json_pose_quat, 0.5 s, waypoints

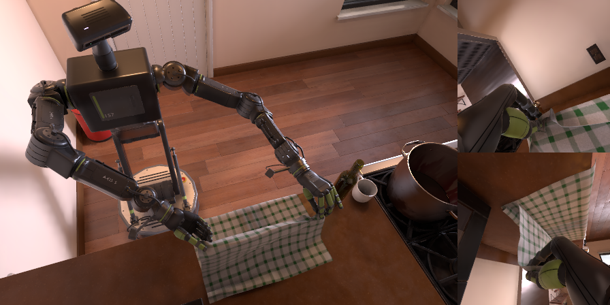R 677 173 1121, 85 50 14, -12 44 -89, 0, tips 14 39 125, 21 51 126, 3 49 126, -13 47 122, -27 48 109. L 680 554 1116, 69 13 -71, -66 -28 -69, 0, tips 15 -36 125, 22 -51 126, 3 -52 126, -12 -47 122, -27 -90 109. Camera 929 140 1946, -55 20 -81, 30 95 3
{"right": {"position": [0.677, 0.173, 1.121], "rotation": [0.722, -0.482, 0.447, -0.215], "gripper": 0.000, "thumb": [0.014, 0.039, 0.125], "index": [0.021, 0.051, 0.126], "middle": [0.003, 0.049, 0.126], "ring": [-0.013, 0.047, 0.122], "little": [-0.027, 0.048, 0.109]}, "left": {"position": [0.680, 0.554, 1.116], "rotation": [0.274, -0.756, 0.534, -0.262], "gripper": 0.000, "thumb": [0.015, -0.036, 0.125], "index": [0.022, -0.051, 0.126], "middle": [0.003, -0.052, 0.126], "ring": [-0.012, -0.047, 0.122], "little": [-0.027, -0.090, 0.109]}}

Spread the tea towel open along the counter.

{"right": {"position": [0.618, 0.169, 1.061], "rotation": [0.673, -0.536, 0.469, -0.198], "thumb": [0.015, 0.047, 0.123], "index": [0.021, 0.045, 0.124], "middle": [0.004, 0.046, 0.124]}, "left": {"position": [0.616, 0.553, 1.057], "rotation": [0.235, -0.716, 0.621, -0.214], "thumb": [0.016, -0.052, 0.120], "index": [0.020, -0.042, 0.122], "middle": [0.004, -0.047, 0.124], "ring": [-0.012, -0.048, 0.122], "little": [-0.028, -0.090, 0.109]}}
